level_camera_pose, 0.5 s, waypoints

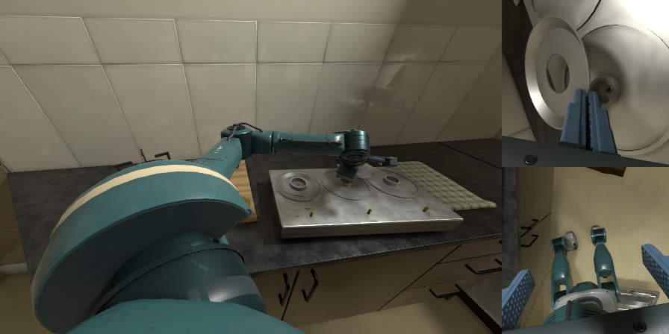R 377 10 4, 0 100 0, 50 0 -87, 110. L 353 347 475, 45 75 49, -50 66 -55, 2. Base. Head 60 34. Camera 490, 0 56 83, 100 0 0
R594503251500600500550500413110 L588587369545575549450566445002 B500500500 E500500

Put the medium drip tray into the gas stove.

L613588365553573542444568453000
